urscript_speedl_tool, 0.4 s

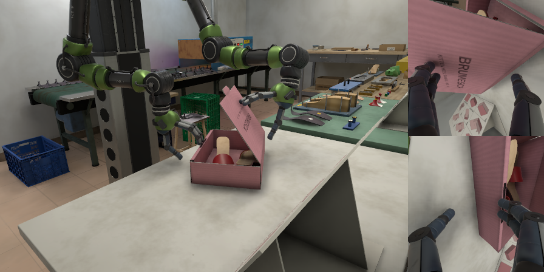R -65 356 873, 61 78 -15, 75 -63 -18, 78, tips 0 -48 146, 12 47 146, -12 47 146. L 167 264 875, -75 58 -33, 60 80 2, 126, tips 0 75 146, 12 -79 144, -12 -74 147. Base. Camera 1213, -1 34 94, 100 4 0

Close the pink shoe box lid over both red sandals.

speedl(in_tool([0.000, 0.000, 0.000, 0.00, 0.00, 0.00]), a=5) # right
rq_move(102) # right
set_thumb([0.000, 0.000, 0.000]) # right
set_index([0.000, 0.000, 0.000]) # right
set_middle([0.000, 0.000, 0.000]) # right
speedl(in_tool([-0.020, 0.013, 0.023, -0.16, 0.27, 0.10]), a=5) # left
rq_move(0) # left
set_thumb([0.000, 0.000, 0.000]) # left
set_index([0.000, 0.008, 0.002]) # left
set_middle([0.000, 0.000, 0.000]) # left
set_base([0.000, 0.000, 0.000])
